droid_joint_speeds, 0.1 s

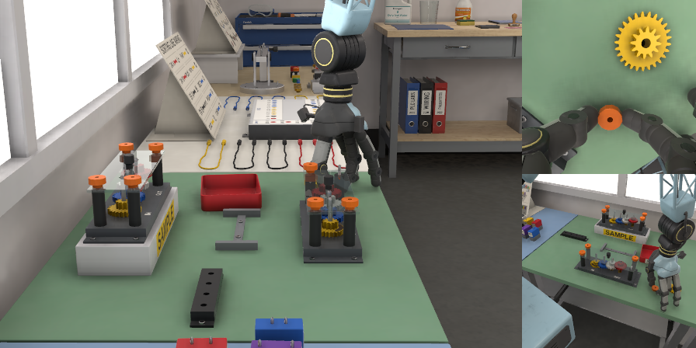R joints 9 45 -8 120 20 17 85, 587 -141 24, 0 0 -100, -49 -87 0, 23, tips 0 -23 176, 30 94 177, 0 23 178, -30 94 176. Torso joints 566. Base. Camera 284 1317 462, 29 -92 -27, -95 -30 -1

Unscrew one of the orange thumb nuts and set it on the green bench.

[0.00, 0.00, 0.00, 0.00, 0.00, 0.00, 0.00, 0.84, 0.000, 0.000, 0.000, 0.000, 0.000, 0.000, 0.000, 0.000, 0.000, 0.000, 0.000, 0.000, 0.000, 0.000, 0.000, 0.00]
